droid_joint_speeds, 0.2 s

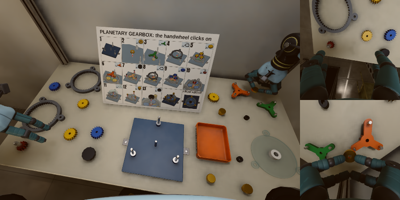R joints 93 65 -108 71 -84 75 149, 512 -473 46, 1 0 -100, 81 59 1, 16, tips 19 -16 109, 19 16 109, -19 7 105, -19 -8 105. L joints 122 109 -114 139 -92 102 -58, 291 370 135, 0 0 -100, 0 -100 0, 112, tips 19 66 131, 19 -66 131, -19 -66 131, -19 66 131. Torso joints 702. Base. Head -1 56. Camera 125 -2 540, 56 -1 -83, -2 -100 0

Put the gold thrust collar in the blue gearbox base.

[0.32, 0.28, -0.14, 1.20, -0.21, 0.07, 0.04, 0.98, 0.000, 0.000, 0.000, 0.000, 0.000, 0.000, 0.000, 0.000, 0.000, 0.000, 0.000, 0.000, 0.00, -0.01, -0.01, -0.01, 0.00, 0.00, 0.00, 0.00, 0.000, 0.000, 0.000, 0.000, 0.000, 0.000, 0.000, 0.000, 0.000, 0.000, 0.000, 0.000, 0.000, 0.000, 0.000, 0.00, 0.00, 0.00]
